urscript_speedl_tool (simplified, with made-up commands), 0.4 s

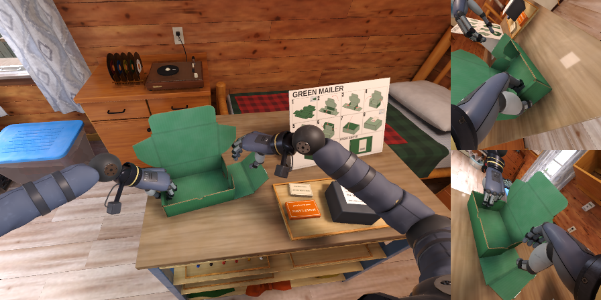R 60 489 424, -21 96 19, -84 -28 46, 39, tips 15 20 124, 21 74 125, 4 74 125, -12 75 122, -28 77 109. L -205 592 358, -5 99 14, -97 -2 -23, 3, tips 15 -40 125, 23 -58 124, 6 -58 124, -10 -43 56, -22 -42 51. Base. Head -12 46. Camera 632, 0 72 70, 100 0 0

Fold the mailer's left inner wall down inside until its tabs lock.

right: speedl(in_tool([0.001, -0.020, -0.023, -0.22, 0.05, -0.69]), a=5)
right: rq_move(150)
right: set_thumb([0.000, 0.000, 0.000])
right: set_index([0.000, 0.000, 0.000])
right: set_middle([0.000, 0.000, 0.000])
right: set_ring([0.000, 0.000, 0.000])
right: set_little([0.000, 0.000, 0.000])
left: speedl(in_tool([0.004, 0.006, 0.012, 0.00, 0.00, 0.04]), a=5)
left: rq_move(255)
left: set_thumb([0.000, 0.000, 0.000])
left: set_index([0.000, 0.000, 0.000])
left: set_middle([0.000, 0.000, 0.000])
left: set_ring([0.000, 0.000, 0.000])
left: set_little([0.000, 0.000, 0.000])
set_base([0.000, 0.000, 0.000])
set_head([0.00, 0.00])
